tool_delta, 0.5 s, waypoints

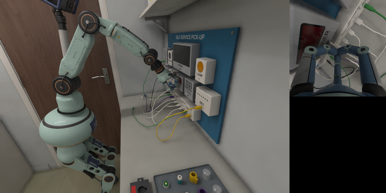R 153 327 798, 51 85 11, -84 52 -14, 2, tips 0 -9 131, 8 4 133, -8 4 133. Base. Camera 539, -4 42 91, 100 9 0

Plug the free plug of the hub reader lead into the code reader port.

R499497500509499500498t500504498i490495493m510495493 B500500500
